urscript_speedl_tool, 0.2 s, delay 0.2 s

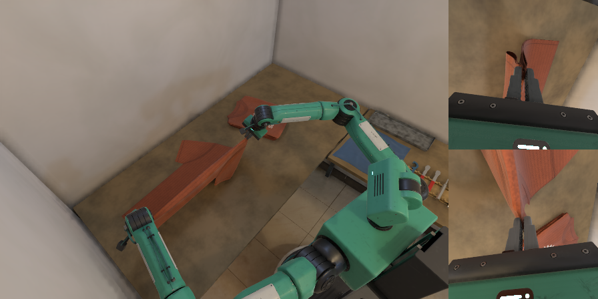R 84 1022 896, -28 92 26, -67 -38 63, 4. L -357 1023 427, -27 93 25, -67 -37 64, 7. Base. Camera 1242, -3 78 62, 100 3 0

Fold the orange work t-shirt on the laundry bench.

speedl(in_tool([0.001, -0.103, 0.050, -0.04, 0.02, 0.01]), a=5) # right
rq_move(251) # right
speedl(in_tool([0.000, -0.105, 0.051, -0.06, -0.01, 0.03]), a=5) # left
rq_move(238) # left
set_base([0.000, 0.000, 0.00])
